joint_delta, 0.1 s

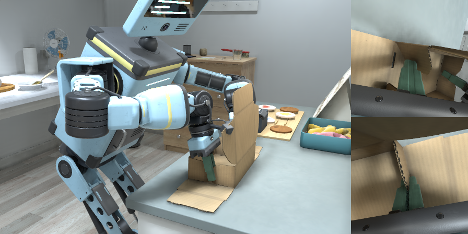R joints 122 57 -95 125 74 -81 70, 478 -245 28, 26 0 -97, -2 -100 0, 2. L joints 104 30 -81 113 -119 52 -89, 507 -38 36, 31 -64 -70, -2 -74 67, 0. Torso joints 354. Base. Camera 780 -1100 447, -42 87 -27, 90 44 1

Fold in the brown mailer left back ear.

R496498497495501502499498 L491480499498432510548500
